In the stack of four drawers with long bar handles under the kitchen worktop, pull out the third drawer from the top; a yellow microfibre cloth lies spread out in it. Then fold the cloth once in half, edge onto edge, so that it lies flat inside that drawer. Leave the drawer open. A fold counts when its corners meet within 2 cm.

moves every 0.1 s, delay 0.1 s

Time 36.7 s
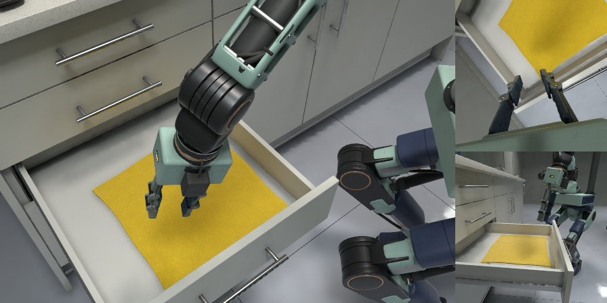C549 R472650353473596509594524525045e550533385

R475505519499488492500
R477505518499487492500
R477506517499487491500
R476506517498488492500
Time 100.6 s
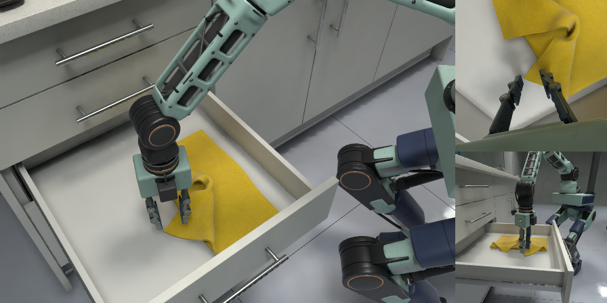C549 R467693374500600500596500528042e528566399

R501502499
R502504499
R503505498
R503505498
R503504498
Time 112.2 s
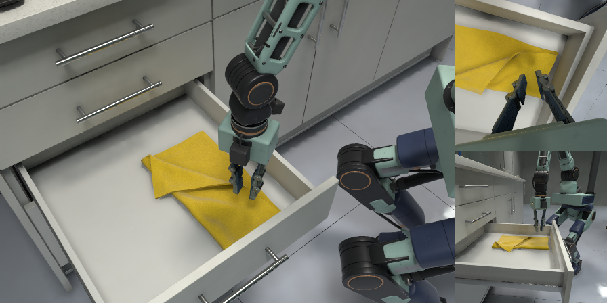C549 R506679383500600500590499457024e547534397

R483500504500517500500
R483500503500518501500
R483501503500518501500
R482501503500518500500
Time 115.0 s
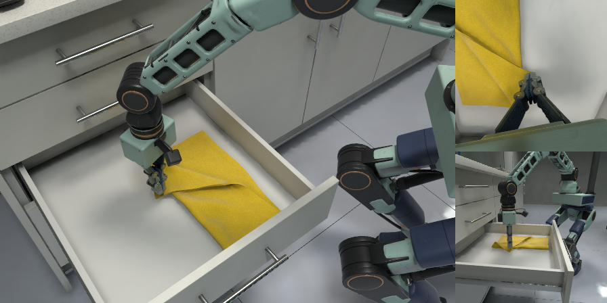C549 R458693391499600500445500417000e527569388

R499502500
R499505500
R499506501
R499505501
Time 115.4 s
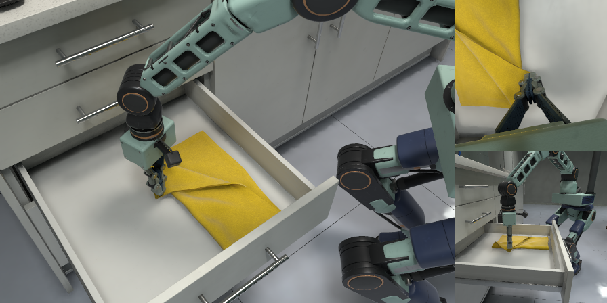C549 R458694391499600500445500417000e527569388

R499505500
R499505500
R500504500
R500503500
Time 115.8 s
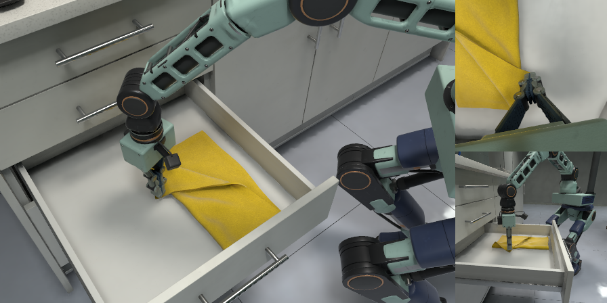C549 R457696391499600500445500417000e526571388

R500504500
R499504500
R499503500
R500503500
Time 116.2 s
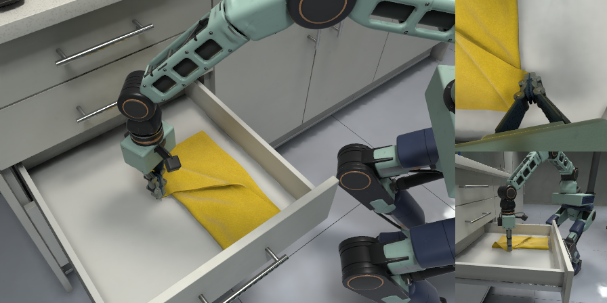C549 R457698391499600500445499417000e526573388

R501504500
R501504500
hold
R500500500
hold
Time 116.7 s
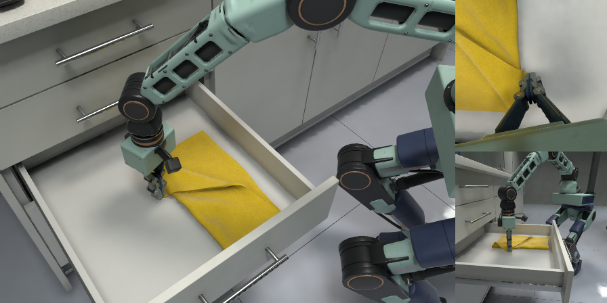C549 R457698391499600500445499417000e525573388

hold
hold
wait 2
R500501497
R499500495
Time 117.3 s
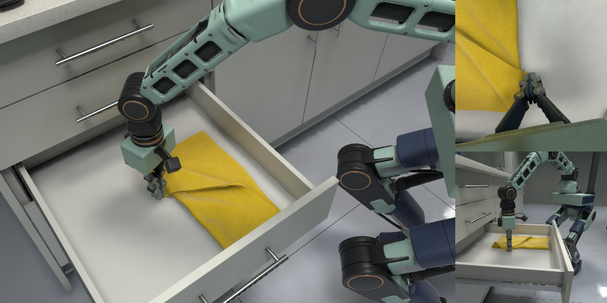C549 R457698391499600500445499417000e525573388

R497500494
R497501494
R497501492
R496500491
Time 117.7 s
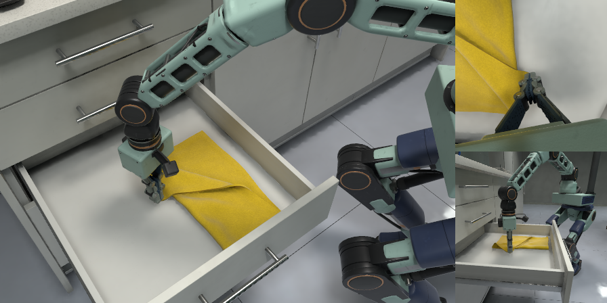C549 R456698389499600500445500417000e525574387

R496500492
R497500493
R497501494
R497501495
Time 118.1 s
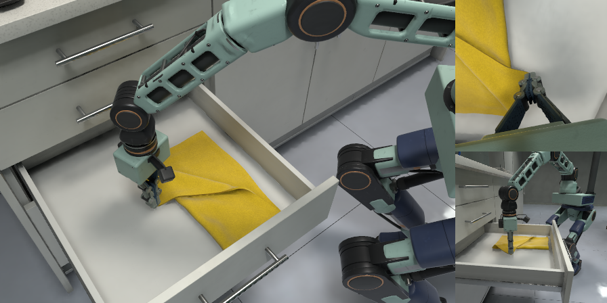C549 R455698386499600500445500417000e525576385

hold
hold
hold
R500497500
R500493500499501499514
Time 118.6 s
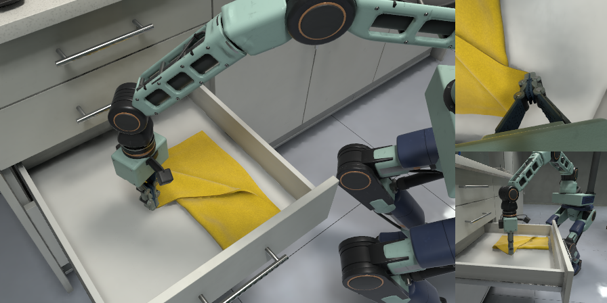C549 R454698384499600500445500417000e525577384

R501491502
R502490504500500500533
R504491505
R505493506500500500540
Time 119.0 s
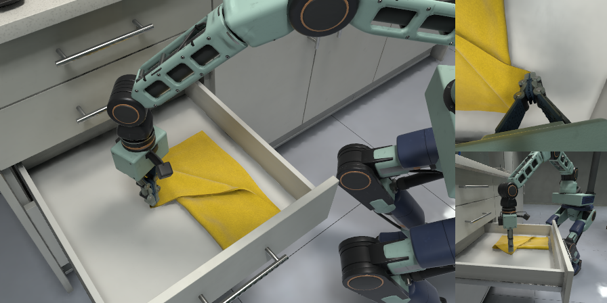C549 R455694385499600500444499417000e526574385

R505497506500500499540
R504500505500500499535
hold
hold
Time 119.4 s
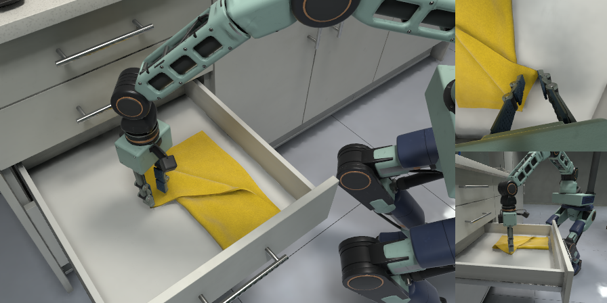C549 R457693388500600500444500417040e526571386

hold
hold
R501502501
R501505501
R502506502
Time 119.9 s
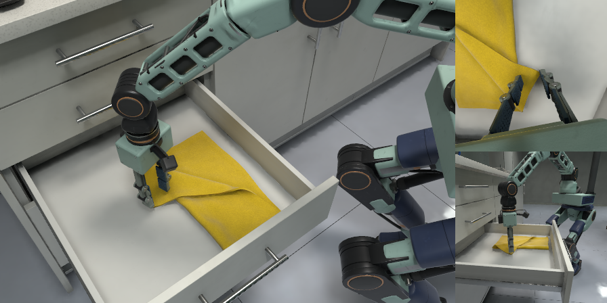C549 R457694388500600500444500417042e526571386

R502505502
R501504501
R500505500
R500504500
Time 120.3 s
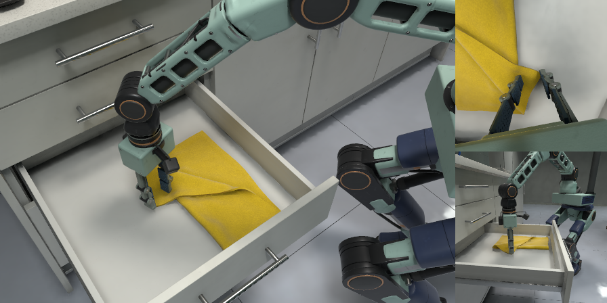C549 R457696388500600500444500417042e526572387

R500504501
R500504501
R500505500
R500500500
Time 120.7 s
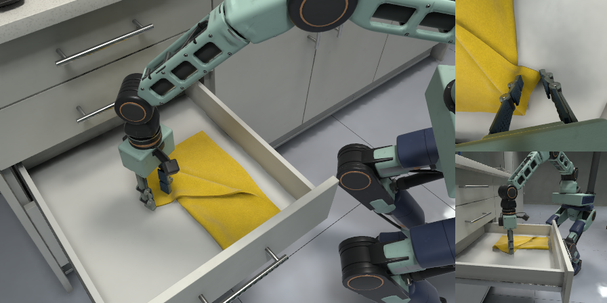C549 R457697389500600500444500417042e526573387

hold
hold
hold
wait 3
R500502500
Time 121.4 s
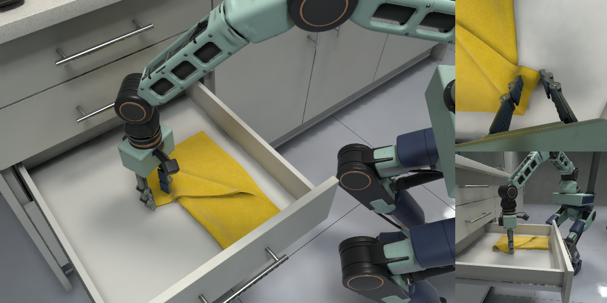C549 R457697389500600500444500417042e526573387

hold
R500503500
R501503500500500501495
R501503501
R501503501500500500490
R501503501
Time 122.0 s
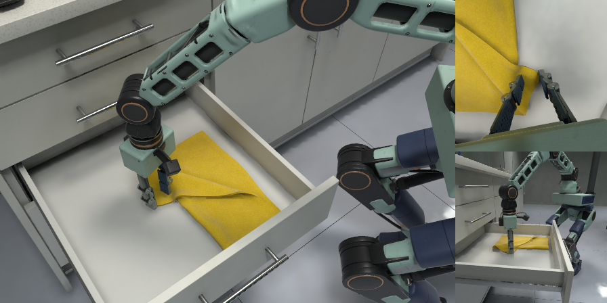C549 R458697389500600500444500417037e526573387

R501503501499500500495
R502503501
R501502501500500500495
R502503501
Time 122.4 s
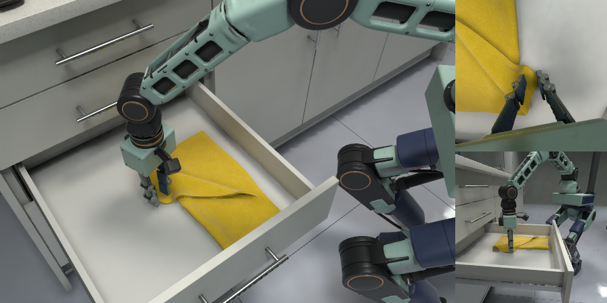C549 R458697390500600500444500417025e526573387

R501503501500500500494
R501503501
R501503501499500501494
R502503501
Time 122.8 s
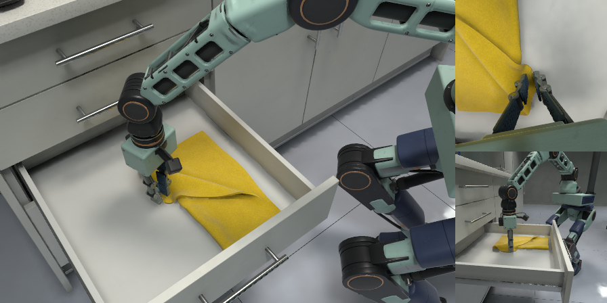C549 R458698390500600500444500417016e526573387

R501502501500500500497
R502502501
R501503501
hold
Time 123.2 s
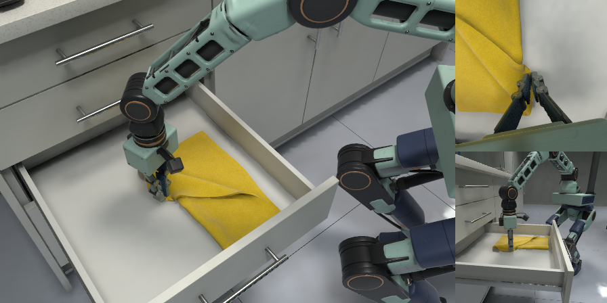C549 R459698391500600500444500417006e526572387

R501503501
hold
hold
hold
hold
hold
hold
R501504501
hold
R501503501
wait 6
R501504501
hold
R501503501
hold
hold
hold
R501504501
hold
R501503501
hold
hold
hold
R501504501
hold
hold
R501503501
hold
hold
hold
hold
R501504501
hold
hold
R501503501
hold
hold
hold
R501504501
hold
R501503501
hold
hold
hold
hold
R501504501
hold
R501503501
R501502501
R501500501
R501497502500499500500
R502492503
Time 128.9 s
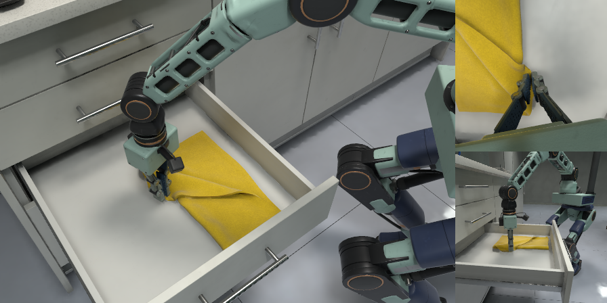C549 R459698391500600500444500417006e526572388

R502488504500499501500
R503486505500498501500
R503486507501497500500
R504486509501497500500
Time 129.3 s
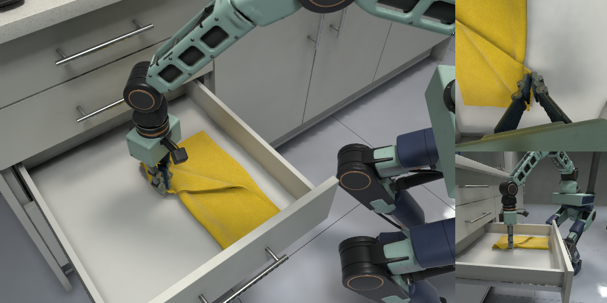C549 R460693393499600500447499415006e527567389

R505486511501496500500
R506487513501495500500
R506488514502495501500
R508489517502495501500
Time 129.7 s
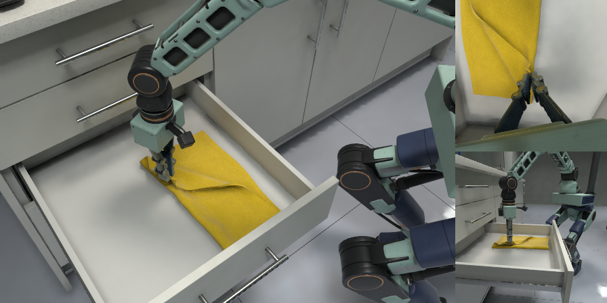C549 R463687398498600502452501412006e530561391

R510491519502494500500
R510493520502494500500
R510494519502494501495
R510495519502493501500
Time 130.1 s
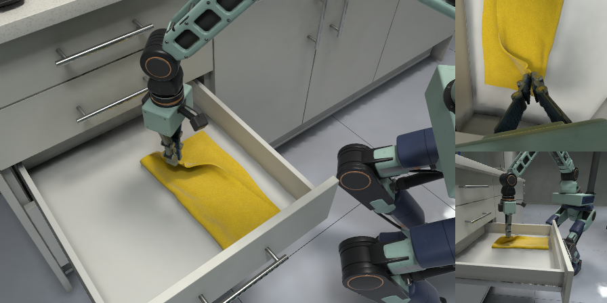C549 R467683406496600504460503408005e532555394

R510498519502493500500
R509500518501494500500
R508501515501495500500
R504500508501497501500
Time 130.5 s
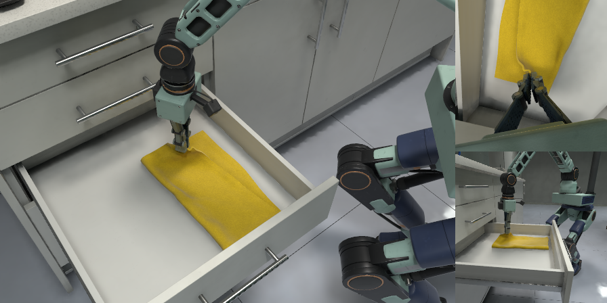C549 R471682414495600506469504405003e535551398

hold
R500500500
hold
R500500501
R502499506501498500500
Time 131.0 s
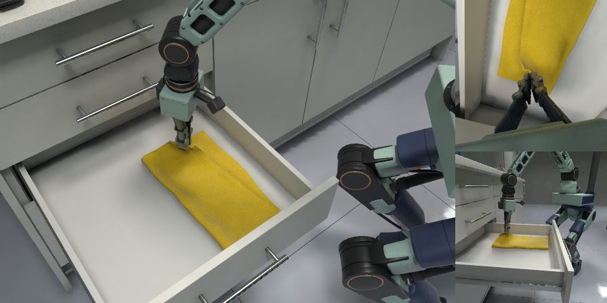C549 R472682415494600507470505405003e535550399

R505498511501496500500
R507500514501495500500
R508504515502495501500
R508506514502495501500
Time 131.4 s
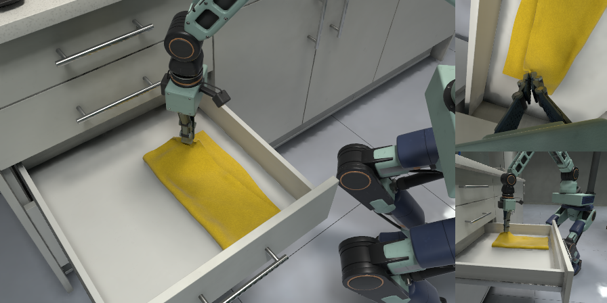C549 R474682420494599508476506403003e536549401

R508506514502495500500
R507507513501496500500
R506509513501496500500
R505510510501496500500
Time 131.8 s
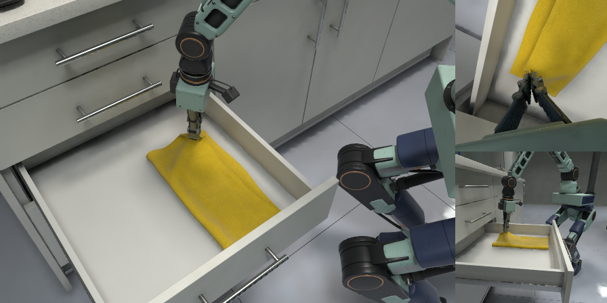C549 R478686426492599510482508402003e536549404

R504510508501497500500
R503510507501498501500
R502510506501498501500
R502510504
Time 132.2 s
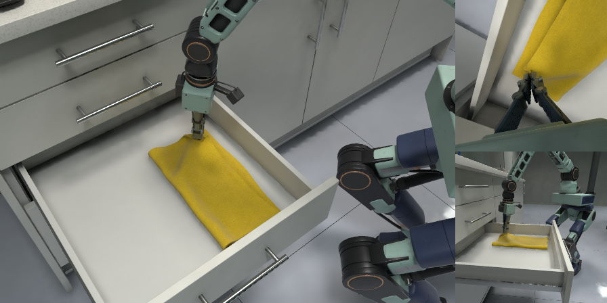C549 R479689429491599511485509401003e536551407

R502510502501499500500
hold
R501502500
hold
